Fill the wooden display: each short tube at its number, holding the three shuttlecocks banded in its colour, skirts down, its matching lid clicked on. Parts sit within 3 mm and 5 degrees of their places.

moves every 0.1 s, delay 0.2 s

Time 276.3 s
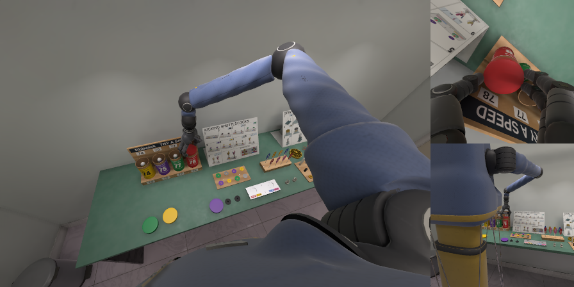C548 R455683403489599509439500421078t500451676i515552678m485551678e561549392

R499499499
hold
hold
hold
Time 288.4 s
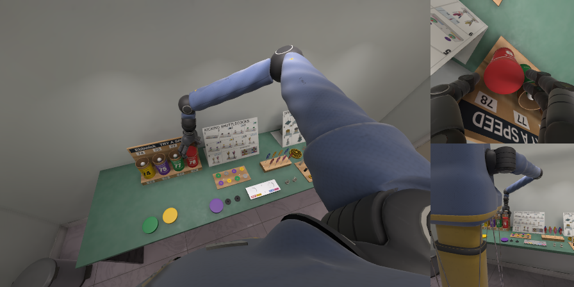C548 R455685403489599509438501421092t500442677i515557678m485557678e561551392

R498479498
R495476491
R491477482
R484485469e486492501
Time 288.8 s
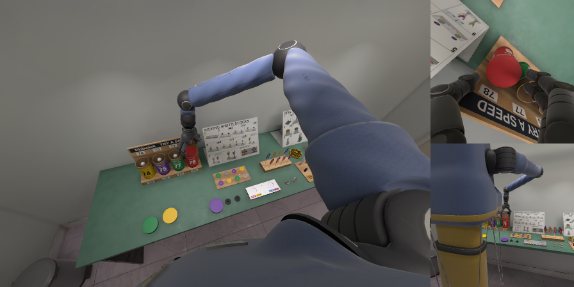C548 R454677401489599510439501421092t500442677i515557678m485557678e561547392

R479495457t500496500i500504500m500504500e474498501
R475500451
R475503451t500496500
R475504451
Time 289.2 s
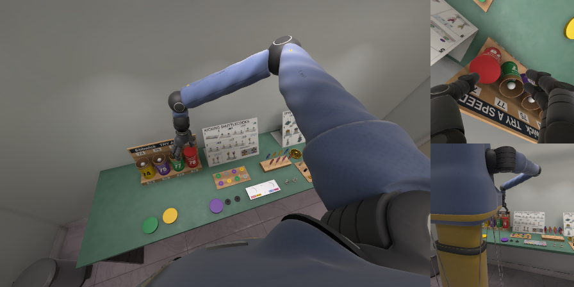C548 R445673384489599510438501421098t500439677i515560678m485560678e553545393

R477509450
R478511452e465513499
R478513452e463515497
R477516453e461516496
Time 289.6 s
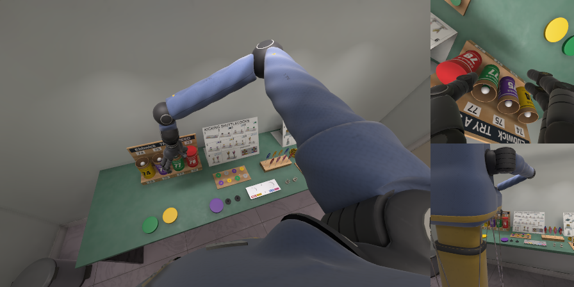C548 R435680364490599510438501421100t500438677i515560678m485561678e538551392

R477520452
R476516455
R476519455
R476518455
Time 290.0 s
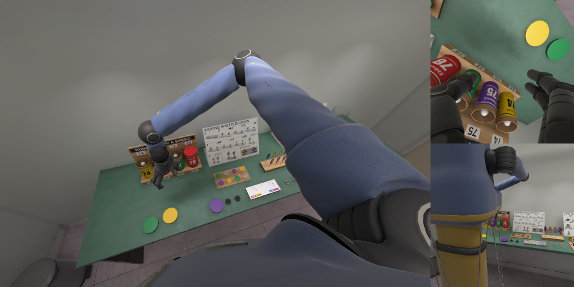C548 R427685348490599510438501421100t500438677i515561678m485561678e520557390

R476517455e461520488
R477517455e460520486
R477517455500499501500e461520484
R478519452e461524482
